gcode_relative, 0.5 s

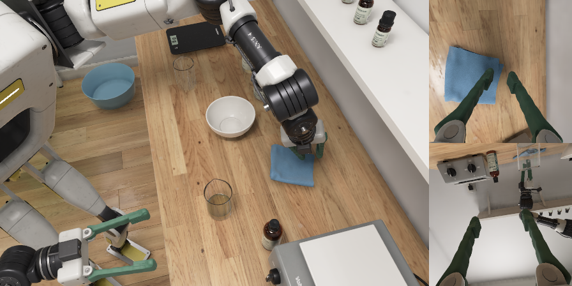R 513 6 191, 70 72 -2, -72 70 0, 90. L 695 461 52, 15 36 -92, 86 41 30, 30. Camera 792 -105 828, -36 48 -80, 85 53 -6

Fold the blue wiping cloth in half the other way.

T1 G91 G1 X0.0 Y-0.1 Z0.0
T2 G91 G1 X7.7 Y1.0 Z-19.4 A0.0 B-0.1 C0.3 S30.3
